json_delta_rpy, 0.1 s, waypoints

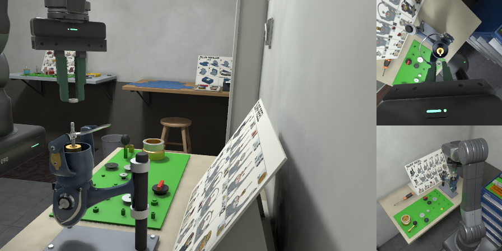R 471 -259 282, 0 0 -100, -76 -65 0, 15. Base. Camera 747 -768 373, -13 96 -25, 99 15 5

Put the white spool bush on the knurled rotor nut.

{"arm": {"position": {"x": 0.4, "y": -8.5, "z": -22.4}, "rotation": {"roll": -0.4, "pitch": 0.1, "yaw": 0.4}, "grip": 0.09}, "base": {"forward": 0.6, "left": -0.5, "turn_left": 0.1}}
